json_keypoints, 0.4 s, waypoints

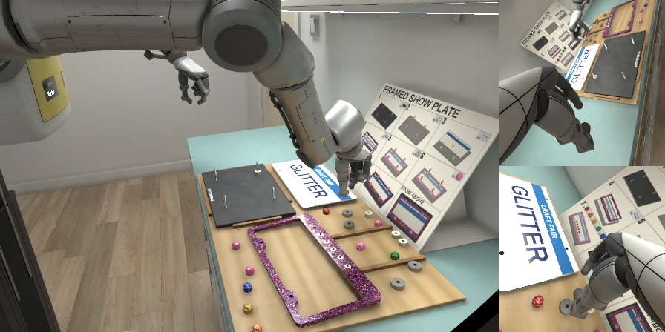R 749 -80 61, 0 1 -100, 72 69 1, 14, tips 16 29 122, 17 73 124, 6 46 80, -11 43 71. L 430 386 211, 0 0 -100, -71 70 0, 14, tips 16 -29 122, 18 -72 123, 7 -47 80, -11 -43 72. Base. Camera 364 -862 500, 17 91 -39, 98 -21 -7
{"right": {"points": [748.7, -81.5, 180.7, 736.4, -92.1, 60.6, 760.9, -68.4, 60.8], "thumb": [16.2, 29.2, 121.7], "index": [17.5, 72.7, 123.8], "middle": [6.4, 46.4, 80.1], "ring": [-10.6, 43.2, 70.9]}, "left": {"points": [430.2, 386.4, 331.5, 417.8, 398.6, 211.5, 442.2, 374.4, 211.4], "thumb": [16.2, -29.1, 122.1], "index": [18.0, -72.3, 123.3], "middle": [6.5, -47.0, 80.3], "ring": [-10.7, -43.1, 71.6]}, "base": [0.0, 0.0, 0.000]}

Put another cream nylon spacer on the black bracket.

{"right": {"points": [779.0, -127.2, 157.1, 767.9, -138.6, 36.9, 792.2, -114.1, 37.3], "thumb": [16.3, 29.1, 121.7], "index": [18.0, 72.6, 123.8], "middle": [6.3, 46.7, 80.5], "ring": [-10.6, 43.2, 71.0]}, "left": {"points": [430.3, 386.3, 331.6, 417.7, 398.5, 211.6, 442.2, 374.3, 211.5], "thumb": [16.0, -28.9, 122.2], "index": [17.9, -72.4, 123.3], "middle": [6.5, -47.1, 81.0], "ring": [-10.7, -43.1, 71.7]}}
